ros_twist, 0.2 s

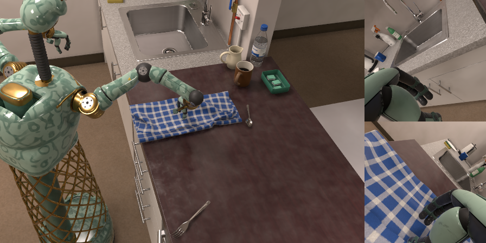R 323 -439 40, 1 1 -100, 71 71 2, 30, tips 13 18 104, 18 61 105, 4 60 105. L 345 190 102, 0 0 -100, -98 17 0, 22, tips 13 -22 105, 18 -57 106, 4 -57 106. Camera -709 -927 1173, 63 30 -72, 48 -88 5

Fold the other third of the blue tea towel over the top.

right_twist: {linear: {x: -0.003, y: 0.013, z: -0.095}, angular: {x: 0.00, y: 0.00, z: 0.00}}
right_gripper: {position: 0.030}
right_thumb: {thumb_x: 0.000, thumb_y: 0.000, thumb_z: 0.000}
right_index: {index_x: 0.000, index_y: 0.000, index_z: 0.000}
right_middle: {middle_x: 0.000, middle_y: 0.000, middle_z: 0.000}
left_twist: {linear: {x: 0.001, y: 0.001, z: -0.001}, angular: {x: 0.00, y: 0.00, z: 0.00}}
left_gripper: {position: 0.022}
left_thumb: {thumb_x: 0.000, thumb_y: 0.000, thumb_z: 0.000}
left_index: {index_x: 0.000, index_y: 0.000, index_z: 0.000}
left_middle: {middle_x: 0.000, middle_y: 0.000, middle_z: 0.000}
